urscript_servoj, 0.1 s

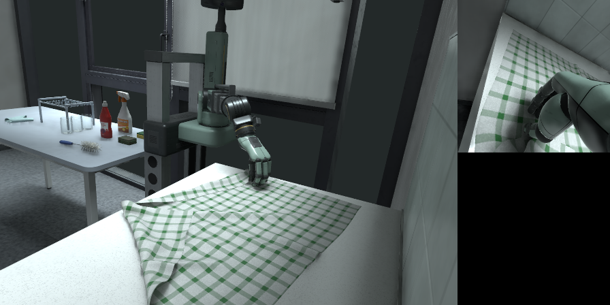R joints 52 95 111 109 17 -63 -29, 533 -521 925, -1 0 -100, 90 -44 -1, 16, tips 15 31 124, 21 63 125, 4 63 125, -13 64 122. Torso joints 559. Camera 869 -1353 1292, -45 84 -30, 87 49 7
servoj([0.9083, 1.6660, 0.111, 0.109, 0.2964, -1.0956, -0.5117])
rq_move(212)
set_thumb([0.015, 0.031, 0.124])
set_index([0.021, 0.063, 0.125])
set_middle([0.004, 0.063, 0.125])
set_ring([-0.013, 0.064, 0.122])
set_torso([0.559])

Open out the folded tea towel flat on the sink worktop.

servoj([0.9120, 1.6641, 0.109, 0.106, 0.2961, -1.0982, -0.5140])
rq_move(184)
set_thumb([0.015, 0.024, 0.125])
set_index([0.021, 0.069, 0.126])
set_middle([0.004, 0.069, 0.126])
set_ring([-0.013, 0.069, 0.122])
